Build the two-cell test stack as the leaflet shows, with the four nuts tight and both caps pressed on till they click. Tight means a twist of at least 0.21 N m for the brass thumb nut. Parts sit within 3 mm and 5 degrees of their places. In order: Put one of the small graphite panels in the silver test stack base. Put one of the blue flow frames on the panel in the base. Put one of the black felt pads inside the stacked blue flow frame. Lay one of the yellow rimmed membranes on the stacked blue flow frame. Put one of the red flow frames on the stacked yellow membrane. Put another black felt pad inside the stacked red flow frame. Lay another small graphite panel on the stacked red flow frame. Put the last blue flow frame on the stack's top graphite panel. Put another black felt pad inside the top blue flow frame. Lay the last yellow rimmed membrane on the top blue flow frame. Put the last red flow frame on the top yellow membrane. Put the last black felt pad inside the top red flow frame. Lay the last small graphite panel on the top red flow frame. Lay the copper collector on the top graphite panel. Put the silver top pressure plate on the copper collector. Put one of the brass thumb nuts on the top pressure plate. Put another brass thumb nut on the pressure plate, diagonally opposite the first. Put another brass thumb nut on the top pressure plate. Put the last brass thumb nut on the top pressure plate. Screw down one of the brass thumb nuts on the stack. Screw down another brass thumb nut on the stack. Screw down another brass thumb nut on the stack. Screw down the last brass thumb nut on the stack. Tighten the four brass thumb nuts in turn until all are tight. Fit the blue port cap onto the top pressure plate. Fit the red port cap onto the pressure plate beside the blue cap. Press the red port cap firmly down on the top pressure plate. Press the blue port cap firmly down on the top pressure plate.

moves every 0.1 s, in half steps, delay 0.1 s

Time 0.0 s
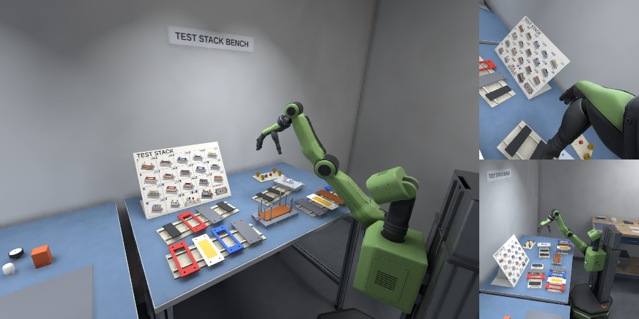C519 R539574501500600500419500558096t515488623i521606624m504606625r487607622e598583469

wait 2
Ri501500500r500489501
Ri502500500m501500500r500458494
Rm502500500r502436467
Rm502500500r503448447
Ri501500500r502476456
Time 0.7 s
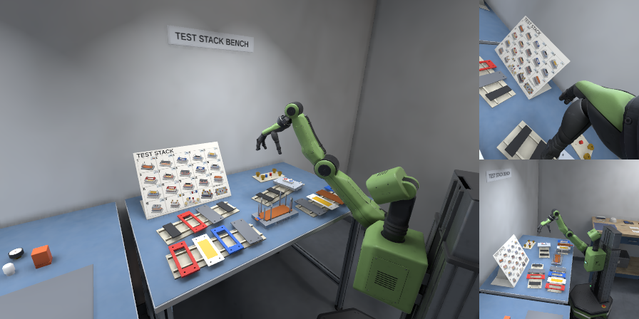C519 R539574501500600500419500558096t515488623i523605624m505606625r488551604e598583469

Rr501496478
Rr500499493
Rr500500495
R500498500
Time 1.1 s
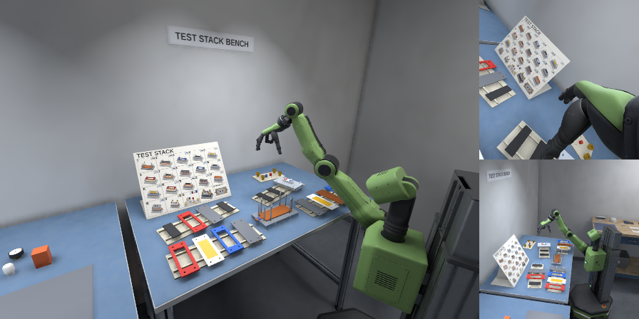C519 R539574501500600500419500558096t515488623i524605624m506606625r490539569e598583469

R500494500e500494500
R500486500e499488502
R500480500e498482500
R500474500e498474500
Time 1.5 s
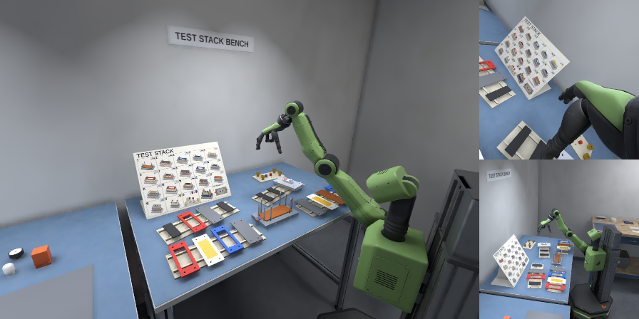C519 R539572501500600500419500558096t515488623i524605624m506606625r490540566e598581469

R500466500e498468500
R500460500e498462500
R500456500e505452497
R500450500e518436488
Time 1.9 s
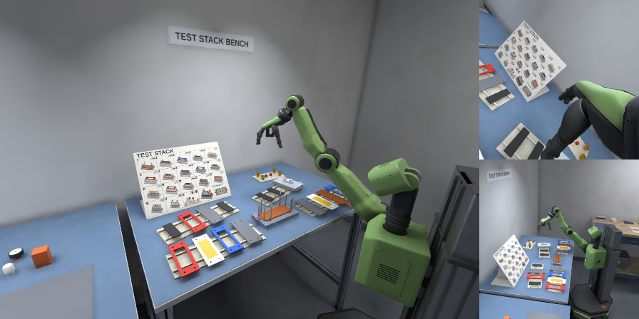C519 R539564501500600500419500558096t515488623i524605624m506606625r490540566e599572469

R500444500e526424479
R500448498e514438489
R498454499e501454498
R496456501e500456500
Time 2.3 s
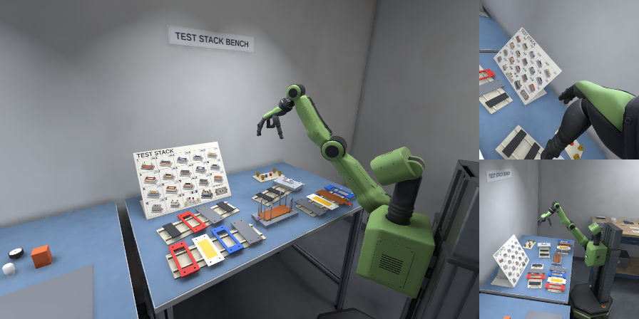C519 R539553500500600501419500559096t515488623i524605624m506606625r490540566e602558467

R498454500e498458500
R500452500e504454499
R500454500e502454500
R500454500e500456500
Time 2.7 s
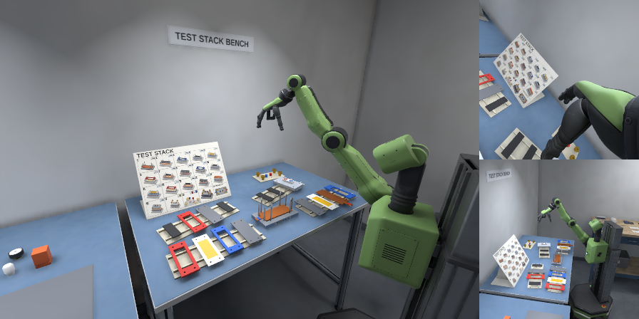C519 R539543500500600501419500559096t515488623i524605624m506606625r490540566e602548467

R498454500e500456500
R498454500e502454500
R500452500e504454499
R500452500e503452497
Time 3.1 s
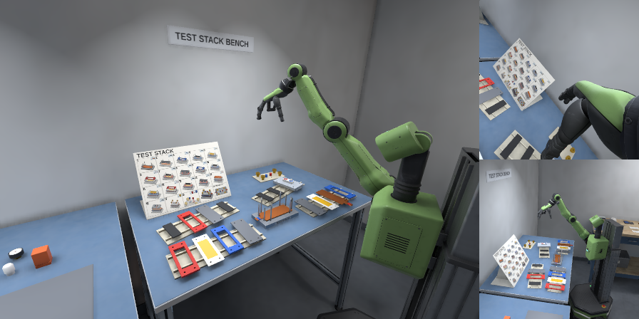C519 R539533501500600501419500559096t515488623i524605624m506606625r490540566e602538467

R500456500e497460503
R500456500e497460503
R498454500e502454500
R500450500e505450497
